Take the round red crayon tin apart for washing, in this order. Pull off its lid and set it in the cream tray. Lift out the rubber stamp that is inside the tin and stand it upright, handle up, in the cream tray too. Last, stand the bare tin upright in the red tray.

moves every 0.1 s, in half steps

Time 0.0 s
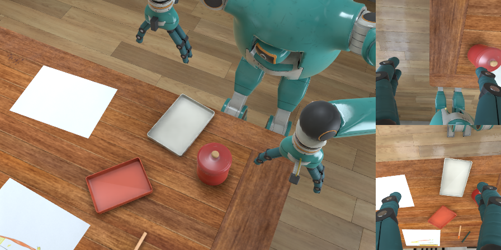C560 R487693425500600500591500458126t500425646i512574647m488574647e471639498 L564704336500600500409500542126t500575645i512426647m488426647e632664361

hold
hold
R498498500498500500500
R494494498496502498500
R488488499494504496500
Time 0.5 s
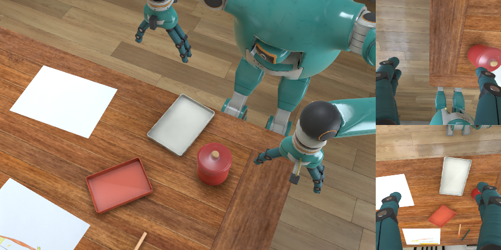C560 R486692425501600498590498457126t500425646i512574647m488574647e471639499 L564704336500600500409500542126t500575645i512426647m488426647e632664361

R484486499492504496500
R480482499488506497500
R476480499486506495500e485520523
R474478497486506493500e485522525
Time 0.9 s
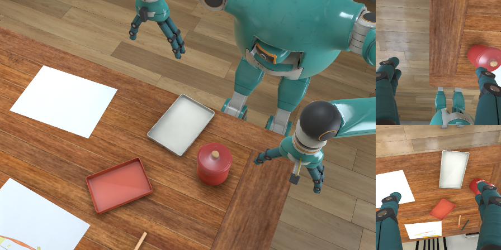C560 R481688424504599488588491454126t500425646i512574647m488574647e467643503 L563704336500600500409500542126t500575645i512426647m488426647e632664361

R472476498484506493500e479530523
R468476496481508491500e473538522
R468476496481508489500e471542520
R468476494479506487500e471546514
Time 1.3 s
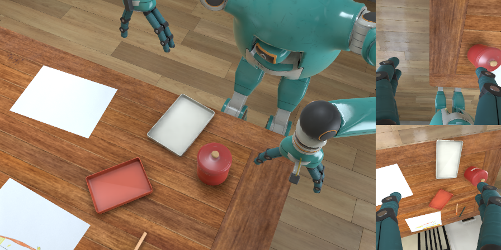C560 R475683423511596474585477452126t500425646i512574647m488574647e462651508 L563704336500600500409500542126t500575645i512426647m488426647e632664361

R469478490479504487500e470550508
R471480486479504487500e468554500
R473482481481502485500e467556490
R479484477481500485500e469554482
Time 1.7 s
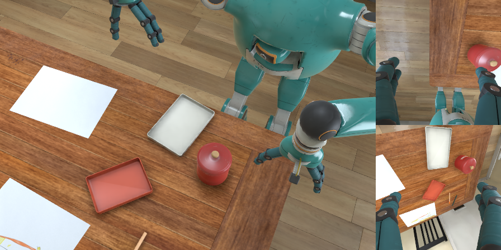C560 R469678419521589459580461455126t500425646i512574647m488574647e455663508 L563704336500600500409500542126t500575645i512426647m488426647e632664361

R484486471481498485500e470554472
R492482462483496485500e472554459
R498486458485494485500e475548447
R509480451485490487500e481538439
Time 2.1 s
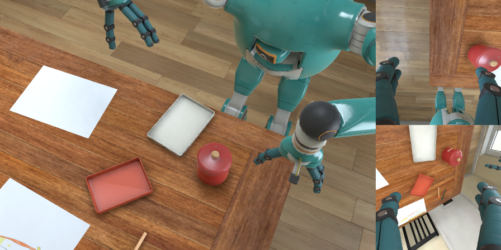C560 R468674411532580450576447464126t500425646i512574647m488574647e449674499 L563704336500600500409500542126t500575645i512426647m488426647e632664361

R519480445487488489500e486528433
R531474442487488491500
R539472440490486495500
R547472439492484496500e503506416
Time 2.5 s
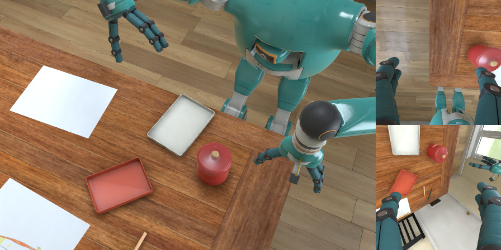C560 R475668398542574448576440476126t500425646i512574647m488574647e447680482 L563704336500600500409500542126t500575645i512426647m488426647e632664361

R556506427506490496500e511502409
R561558415524496499500e518510399
R569590412536500504500e528512392
R574596420537500510500e536508396
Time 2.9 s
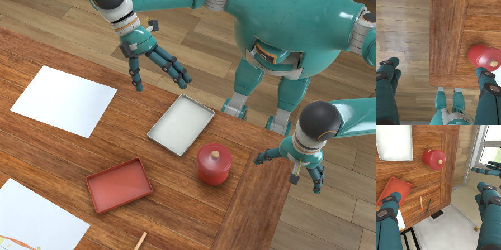C560 R489681380543583464578446468126t500425646i512574647m488574647e451681460 L563704336500600500409500542126t500575645i512426647m488426647e632664361

R576594432533498514500e539508406
R579588444529498518500e543502415
R576582454525498521500
R570574464521498523500
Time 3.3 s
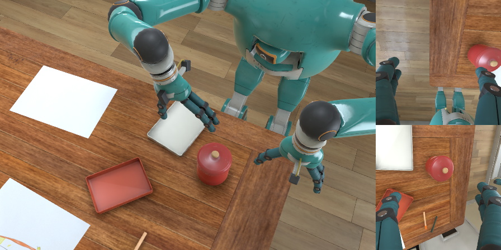C560 R505701369531594484585465459126t500425646i512574647m488574647e460682440 L564704336500600500409500542126t500575645i512426647m488426647e631664361

R565566472519498525500
R557558479515498525500e549492445
R551550483511498523500e544488458
R543542486509500522500
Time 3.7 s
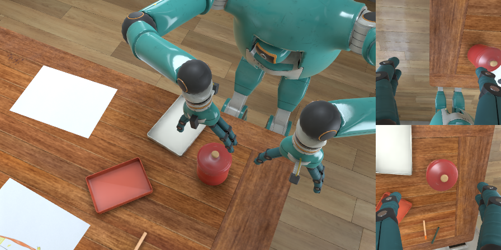C560 R517713365513599496590486458126t500425646i512574647m488574647e471681428 L563703336500600500409500542126t500575645i512426647m488426647e632664361

R534536490507500520500
R528528492505498516500
R522520495503498514500
R514514497503500510500
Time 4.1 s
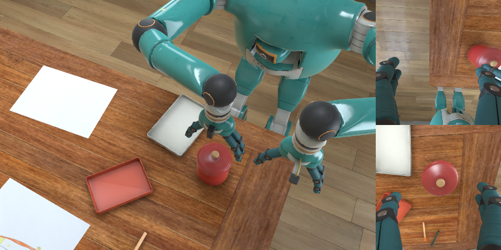C560 R522718363502600499591498458126t500425646i512574647m488574647e478681422 L563704336500600500409500542126t500575645i512426647m488426647e632664361

R508508500
R504504500500500502500
hold
hold
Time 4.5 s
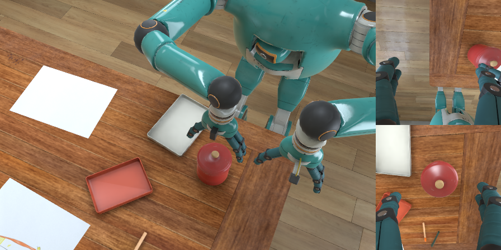C560 R523720363500600500591500458126t500425646i512574647m488574647e480681421 L563704336500600500409500542126t500575645i512426647m488426647e632664361

hold
R498512500t500507500i500494500m500494500e494490506 Le498500500
R498524500t500512500i500488500m500488500e490486509
R500530502t500511500i500489500m500489500
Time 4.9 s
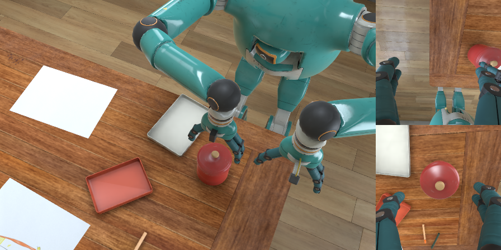C560 R523723363500600500591500458114t500434646i512565647m488565647e479679422 L564704336500600500409500542126t500575645i512426647m488426647e631664361

R500530502t500509499i500490499m500490499
R500532502t500507500i500489500m500489500
R498532502t500506500i500489500m500489500
R500528500t500506500i500488500m500488500
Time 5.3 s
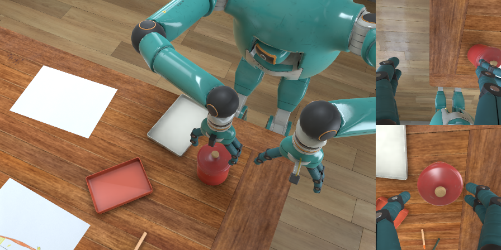C560 R523729364500600500591500458096t500442646i512554647m488554647e478682422 L563704336500600500409500542126t500575645i512426647m488426647e631664361

R500524500t500506500i500489500m500489500
Rt500507500i500489500m500489500
Rt500508500i500488500m500488500
R500500500t500509500i500488500m500488500
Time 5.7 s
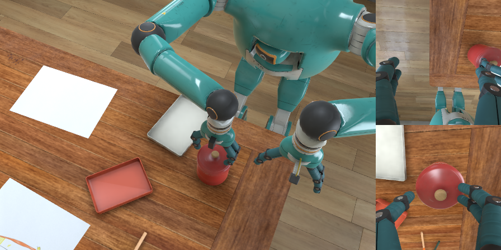C560 R523732364500600500591500458072t500451646i512539647m488539647e477684422 L564704336500600500409500542126t500575645i512426647m488426647e631664361

Rt500509500i500488500m500488500
Rt500509500i500488500m500488500
Rt500509500i500493500m500493500
Rt500511500i500494500m500494500
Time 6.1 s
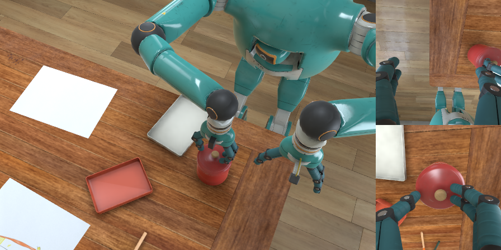C560 R523732364500600500591500458049t500461646i512528647m488528647e477684422 L563704336500600500409500542126t500575645i512426647m488426647e631664361

Rt500512500i500496500m500496500
Rt500512500
Rt500506498i500493498m500493498
Rt500503500i500496500m500496500
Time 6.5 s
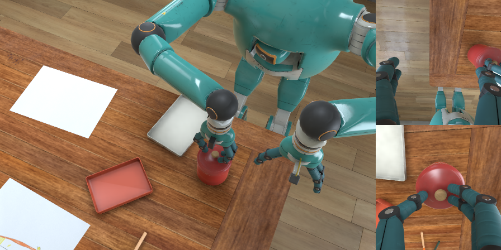C560 R523732364500600500591500458032t500473645i512522646m488522646e477684422 L563704336500600500409500542126t500575645i512426647m488426647e631664361

Rt500505500i500495500m500495500
Rt500504501i500497501m500497501
Rt500505500i500495500m500495500
Rt500505500i500495500m500495500
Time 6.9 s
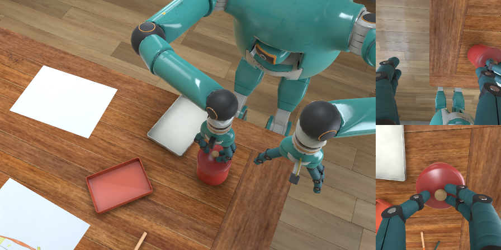C560 R523732364500600500591500458025t500477646i512519647m488519647e477684422 L563704336500600500409500542126t500575645i512426647m488426647e631664361

Rt500506500i500495500m500495500
Rt500505500i500495500m500500499
Rt500505500i500495500m500501500
Rt500506500i500499500
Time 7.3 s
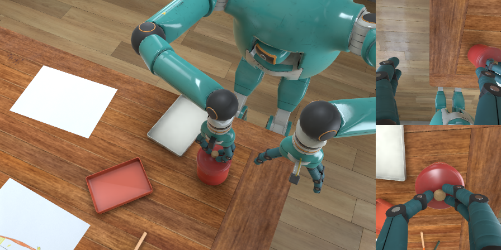C560 R523732364500600500591500458015t500484646i512514647m488518647e477684422 L564704336500600500409500542126t500575645i512426647m488426647e631664361

hold
Rt500502499i500496498m500497499
Rt500506497i500490497m500493498
Rt500508496i500489496m500491497
hold
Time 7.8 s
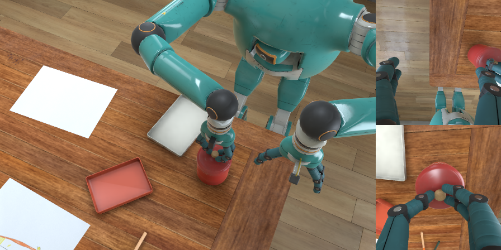C560 R523732364500600500591500458012t500485646i512513647m488516647e477684422 L564704336500600500409500542126t500575645i512426647m488426647e631664361

Rt500509496
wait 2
R500498500
R502496498
R502492498
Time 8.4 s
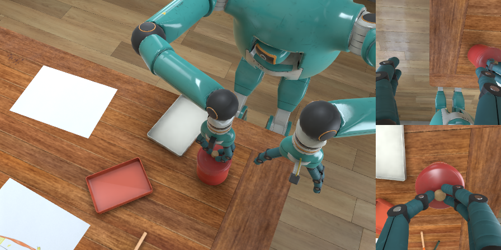C560 R523732363500600500591500458012t500486645i512513647m488516646e477684422 L563704336500600500409500542126t500575645i512426647m488426647e631664361

R500488500
R500474500
R500464500
R500464500
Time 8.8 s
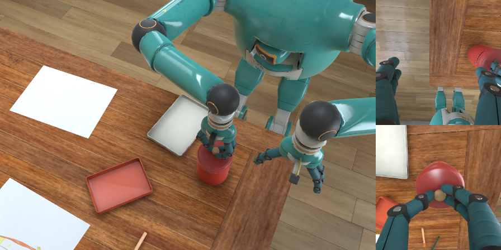C560 R523727363500600500591500458012t500486645i512513647m488516646e478681422 L563704336500600500409500542126t500575645i512426647m488426647e631664361

R498472500
R498484500
hold
hold
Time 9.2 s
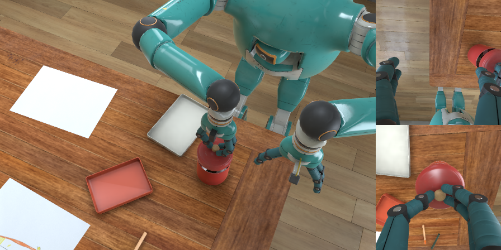C560 R522723363500600500591500458012t500486645i512513647m488516646e478679422 L563704336500600500409500542126t500575645i512426647m488426647e631664361

R491500513
R477500527
R458500542e454494541
R447500553e445480557
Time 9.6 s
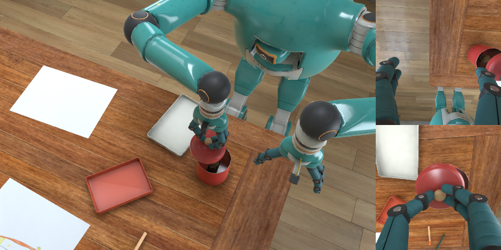C560 R516723370500600500591500458012t500486645i512513647m488516646e473679427 L563703336500600500409500542126t500575645i512426647m488426647e632664361

R439504565t500509496i500491497e440482567
R438512572
R440524569t500511496i500490497m500492498
R443542565t500512495i500489496m500491497
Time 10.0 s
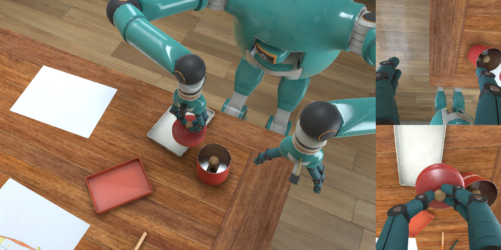C560 R503727385500600500591500458011t500486645i512513647m488516646e460678442 L563704336500600500409500542126t500575645i512426647m488426647e632664361

R447556557t500509497i500492497m500494498
R452564547
R468568534
R483568523
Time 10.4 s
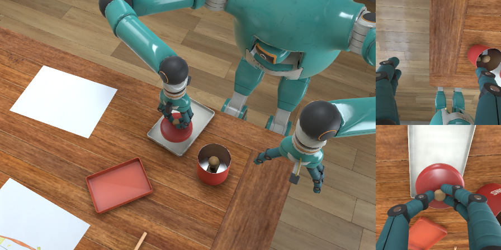C560 R495741395500600500591500458012t500485646i512512647m488516646e452683455 L563704336500600500409500542126t500575645i512426647m488426647e632664361

R495556512
R500542506
R502530502
R500522500
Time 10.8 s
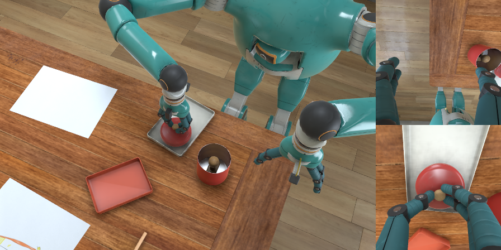C560 R494750396500600500591500458012t500485646i512512647m488516646e451687457 L563704336500600500409500542126t500575645i512426647m488426647e632664361

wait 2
R500500500
hold
Rt500507497i500494498m500495498
Rt500502499i500498499m500498499
Rt500499500i500501500m500501500
R500498498t500498500i500502500m500502500
R500496498t500497500i500503500m500503500
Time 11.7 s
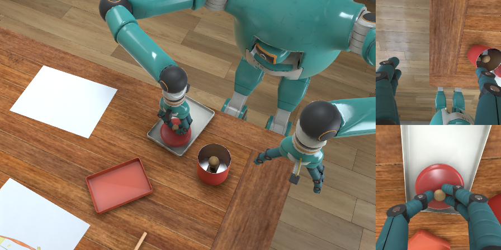C560 R494750396500600500591500458014t500484646i512514647m488517647e451688456 L564704336500600500409500542126t500575645i512426647m488426647e632664361

R498492498t500496500i500504500m500504500
R498484500t500495500i500506500m500505500
R500468500m500502500
R504452496t500498500
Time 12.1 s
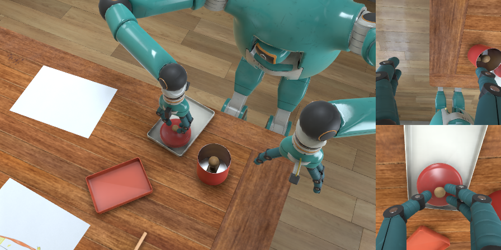C560 R494746396500600500591500458024t500479646i512519647m488521647e451686457 L563704336500600500409500542126t500575645i512426647m488426647e632664361

R517436481m500499500
R536426462
R555434443
R566450428
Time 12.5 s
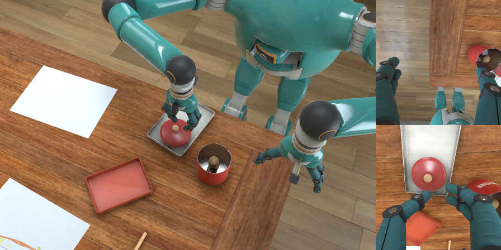C560 R501732388500600500591500458025t500478646i512520647m488521647e456682447 L563704336500600500409500542126t500575645i512426647m488426647e632664361

R572466422
R572480422
R566492426
R557500435
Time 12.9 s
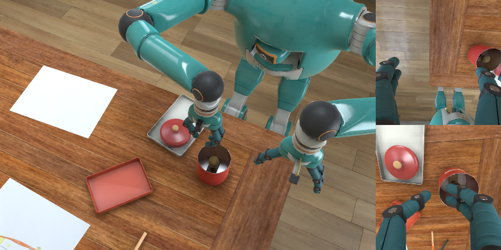C560 R515727373500600501591500458025t500478646i512520647m488521647e471680429 L563704336500600500409500542126t500575645i512426647m488426647e631664361

R541504450
R526504467
R513502483
hold
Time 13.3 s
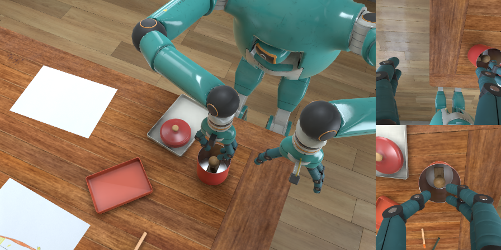C560 R523728363500600501591500458025t500478646i512521647m488521647e478681422 L564704336500600500409500542126t500575645i512426647m488426647e632664361

hold
hold
R500512502
R500528502
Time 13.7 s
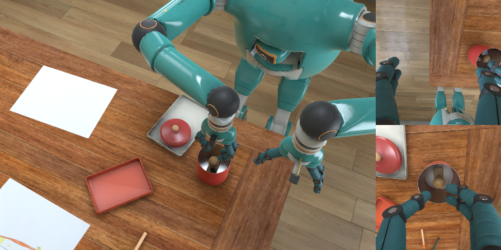C560 R523729363500600500591500458025t500478646i512521647m488521647e478681422 L564704336500600500409500542126t500575645i512426647m488426647e632664361

R500540504
R500546504
R498544504
R498536502
